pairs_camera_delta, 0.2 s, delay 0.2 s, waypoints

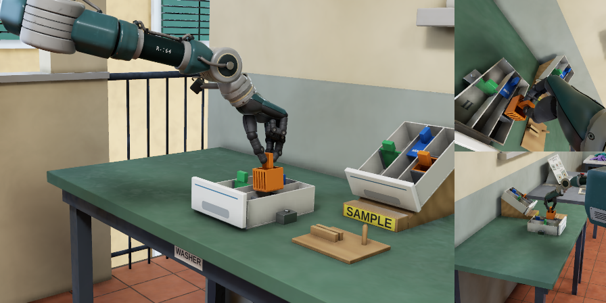R 84 9 1250, 16 99 3, 74 -14 65, 7, tips 14 35 124, 23 57 126, 7 56 126, -10 43 56, -22 42 51. Base. Camera 395, 2 -98 -20

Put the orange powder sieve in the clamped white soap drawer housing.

position x=-2 y=+7 z=+4 rotation rx=-0.1 ry=+0.1 rz=+0.0 grip=-7 thumb thumb_x=+1 thumb_y=+18 thumb_z=-7 index index_x=-1 index_y=-8 index_z=-3 middle middle_x=-1 middle_y=-9 middle_z=-5 ring ring_x=+0 ring_y=-1 ring_z=+0 little little_x=+1 little_y=-1 little_z=+1 | base forward=+0 left=+0 turn_left=+0.0
